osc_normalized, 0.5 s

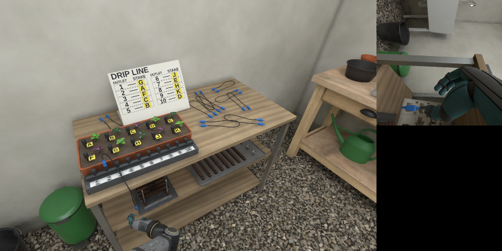R 464 150 674, 78 -5 -62, 32 88 34, 31, tips 13 18 104, 17 61 105, 3 62 106. Base. Camera -14 125 1544, 71 -32 -63, -41 -91 0

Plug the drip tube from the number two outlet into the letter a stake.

[0.040, -0.094, -0.086, -0.242, -0.247, 0.390, 0.20, -0.001, 0.008, 0.003, 0.000, 0.000, 0.000, 0.000, 0.000, 0.000, 0.000, 0.000, 0.000]
